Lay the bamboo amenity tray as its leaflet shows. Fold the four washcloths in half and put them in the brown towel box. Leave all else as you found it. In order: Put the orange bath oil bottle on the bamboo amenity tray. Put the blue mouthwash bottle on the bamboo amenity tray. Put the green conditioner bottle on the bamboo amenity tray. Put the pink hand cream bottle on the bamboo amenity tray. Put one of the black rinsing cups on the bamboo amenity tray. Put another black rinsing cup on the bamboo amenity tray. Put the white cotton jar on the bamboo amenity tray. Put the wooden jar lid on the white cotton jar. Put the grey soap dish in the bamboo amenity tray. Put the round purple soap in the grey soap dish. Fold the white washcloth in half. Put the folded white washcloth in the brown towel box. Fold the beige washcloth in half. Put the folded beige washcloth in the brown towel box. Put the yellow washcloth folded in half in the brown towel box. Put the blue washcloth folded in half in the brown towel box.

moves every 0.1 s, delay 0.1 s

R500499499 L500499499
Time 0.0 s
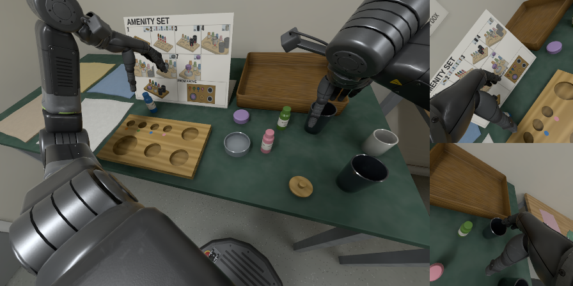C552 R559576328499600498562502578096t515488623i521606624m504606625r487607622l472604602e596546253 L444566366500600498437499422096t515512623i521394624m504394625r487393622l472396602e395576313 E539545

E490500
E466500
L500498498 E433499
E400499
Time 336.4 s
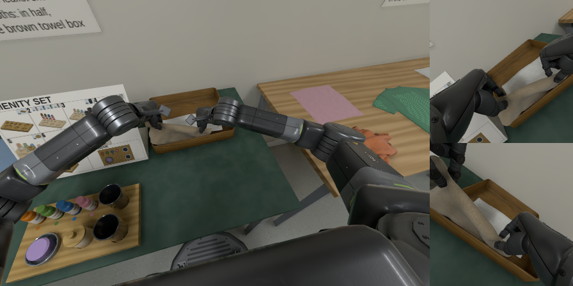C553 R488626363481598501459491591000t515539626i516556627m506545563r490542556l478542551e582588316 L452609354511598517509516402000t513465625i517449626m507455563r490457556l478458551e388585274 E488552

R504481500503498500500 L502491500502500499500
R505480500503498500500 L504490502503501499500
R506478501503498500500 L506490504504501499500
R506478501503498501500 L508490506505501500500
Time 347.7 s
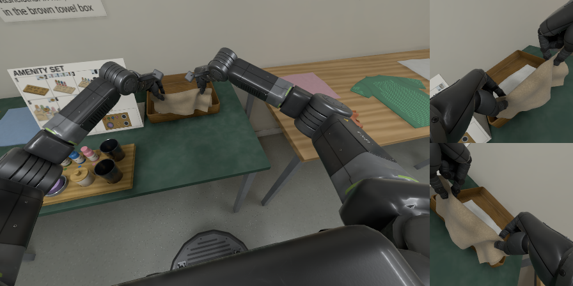C553 R488606400491598516453481586000t516539626i516556627m506545563r490543556l478542551e568573325 L448607391522596520501520402000t513465625i517449626m507455563r490457556l478458551e401579288 E488552

hold
hold
hold
R502501496500500499500e502497500 L500500496499500500500
R503503493 L501502493
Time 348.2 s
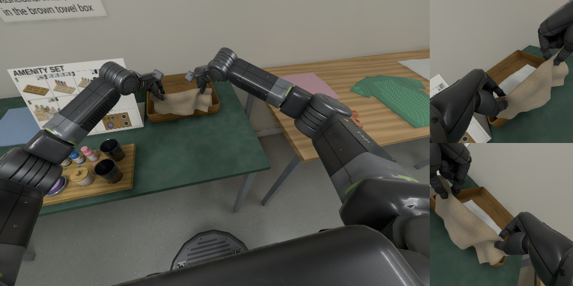C553 R488606399491598516453481586000t516539626i516556627m506545563r490543556l478542551e568573325 L448607391522596519501520402000t513465625i517449626m507455563r490457556l478458551e401579288 E488552

R503505491499500499500 L502504490499500500500
R503506489 L503505489
R503506488498500500500 L503506489498500500500
R504508488498500499500 L504507488
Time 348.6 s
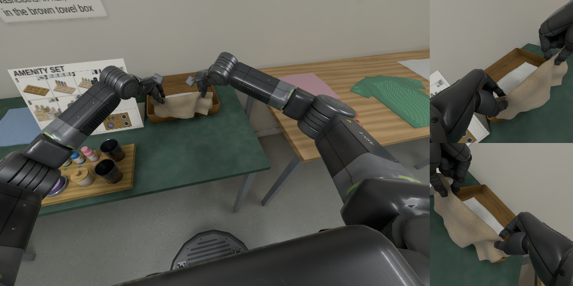C553 R489609396492598516452483586000t516539626i516556627m506545563r490543556l478542551e570574325 L449609388522596518501518402000t513465625i517449626m507455563r490457556l478458551e400581287 E488552

R504510488 L504509487498501500500e495502496
R503510487499499499500 L503510486498501500500
R502510486498500499500 L502509487498500500500
R502509487498500499500 L503509487498500500500
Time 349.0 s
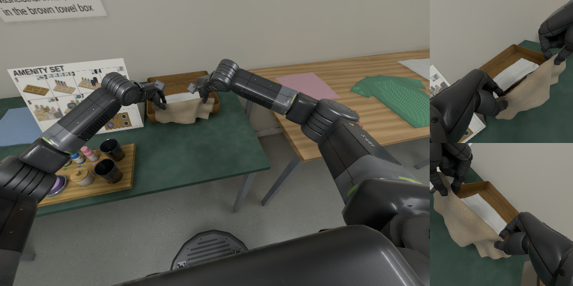C553 R490613391493599513452485586000t516539626i516556627m506545563r490543556l478542551e573576324 L450613383522596515500515401000t513465625i517449626m507455563r490457556l478458551e398582284 E488552

R503510487498500499500 L503509487498500500500
R503509488 L503510487498500500500
R502509488499500500500 L503510488
R502509489 L503510489
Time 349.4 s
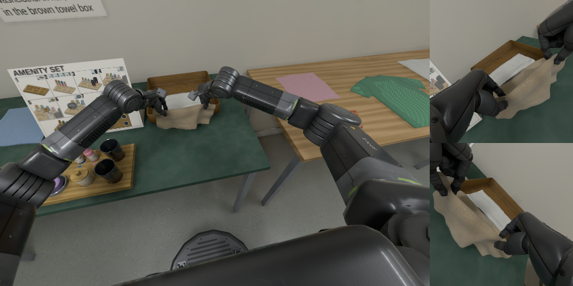C553 R491617386494599511452487587000t516539626i516556627m506545563r490543556l478542551e575578322 L451617378522597513501513401000t513465625i517449626m507455563r490457556l478458551e396584282 E488552

R503509490 L503509491
R503509491 L503509492
R502508492 L503507493
R501506494 L502506493
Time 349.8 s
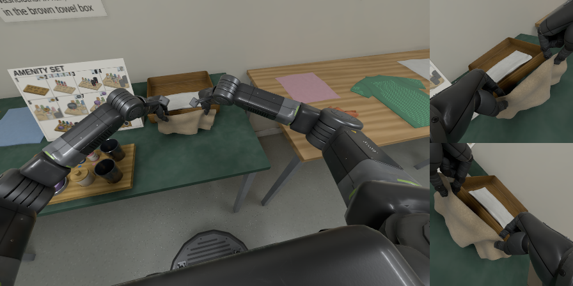C553 R492622383494599511452488587000t516539626i516556627m506545563r490543556l478542551e577581321 L452622374522597513501513401000t513465625i517449626m507455563r490457556l478458551e396587279 E488552

R501504495 L501505494
R501504495 L501504495
L502502497
hold
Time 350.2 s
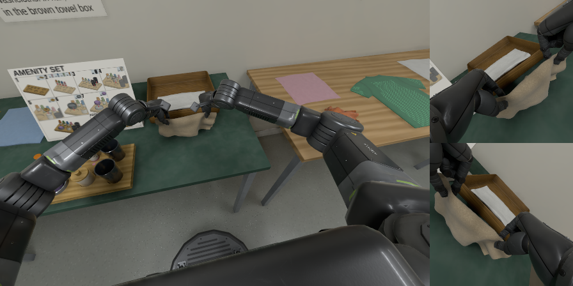C553 R493624381494599511452488587000t516539626i516556627m506545563r490543556l478542551e578582320 L453624373522597512501513401000t513465625i517449626m507455563r490457556l478458551e395589278 E488552

hold
hold
hold
hold
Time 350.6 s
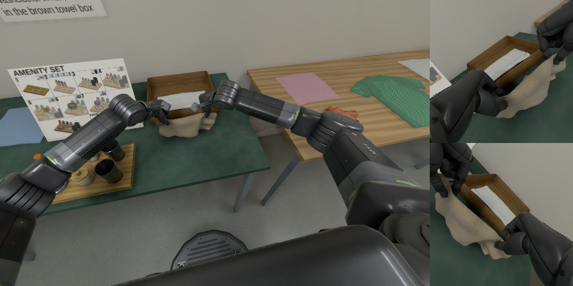C553 R493624381494599511452488587000t516539626i516556627m506545563r490543556l478542551e578582320 L453624373522597512501513401000t513465625i517449626m507455563r490457556l478458551e395589278 E488552

R500495500 L500494499
R500490500 L499490499
R500485501e500490504 L499485500501500500500
R500483501501500500500 L500484501
R499481504 L500480504501500500500
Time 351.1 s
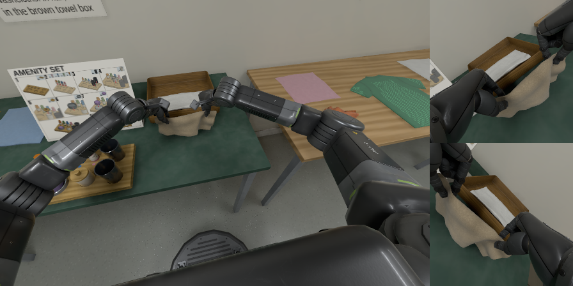C553 R493621382494599511452488587000t516539626i516556627m506545563r490543556l478542551e578580321 L453621373522597513501513401000t513465625i517449626m507455563r490457556l478458551e395588279 E488552

R498479505501500500500 L500478506502500500500
R498476508502500501500 L498476508502500500500
R498476509502500501500 L497476508502500500500
R498476509502500501500 L497476509503500500500
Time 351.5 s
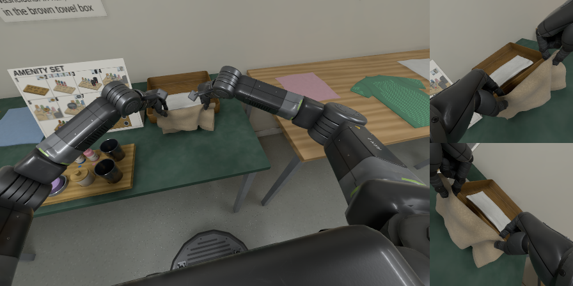C553 R492613384494599513452486587000t516539626i516556627m506545563r490543556l478542551e577577322 L452613375522596515501515401000t513465625i517449626m507455563r490457556l478458551e395585281 E488552

R497475510502500501500 L498475510503500500500e501487508
R497475512503500502500 L498475512503500500500e502486509
R497476513503500502500 L497475514503500500500
R498479515503500502500 L496479516503500500500
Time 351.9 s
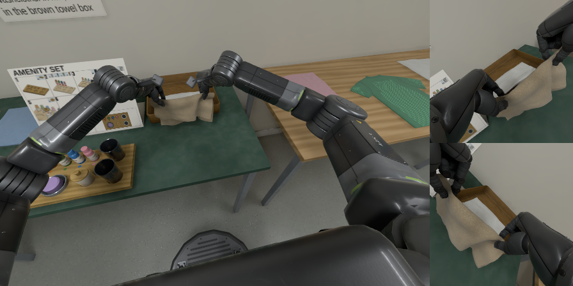C553 R491603389492598516452483586000t516539626i516556627m506545563r490543556l478542551e575573324 L451603380522596518501519402000t513465625i517449626m507455563r490457556l478458551e396579284 E488552

R497481517503500502500 L495482519504500500500
R496487520504500502500 L494488521505500500500
R494491522504500502500 L493492523505500500500
R495494523504500502500 L494494522504500500500
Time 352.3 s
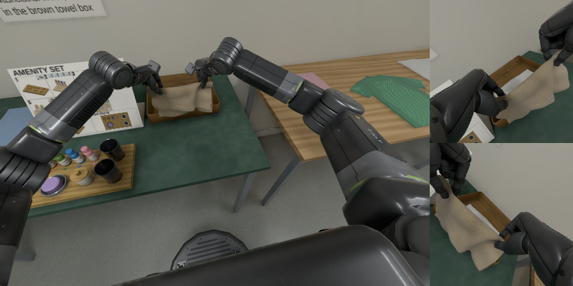C553 R489596396489597520453478585000t516539626i516556627m506545563r490543556l478542551e572570326 L449596388522595523501524403000t513465625i517448626m507455563r490457556l478458551e398576287 E488552

R495496522504500502500e487495503 L495495521504500500500
R496497521 L495497520504500500500
R496497519502500501500 L494499519
R495500516 L495501516
